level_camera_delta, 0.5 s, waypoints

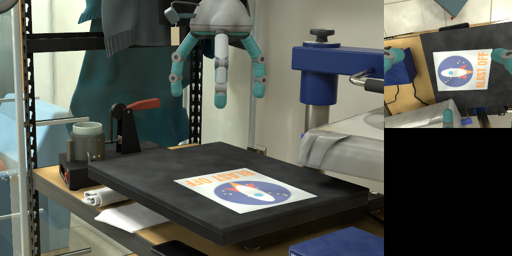R 54 186 1159, 0 100 -3, 1 3 100, 162, tips 0 -91 179, 79 46 179, -79 46 179. Camera 408, 0 22 98, 100 -2 0

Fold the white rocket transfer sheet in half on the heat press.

R573590518496469499464t500513500i480488500m520488500
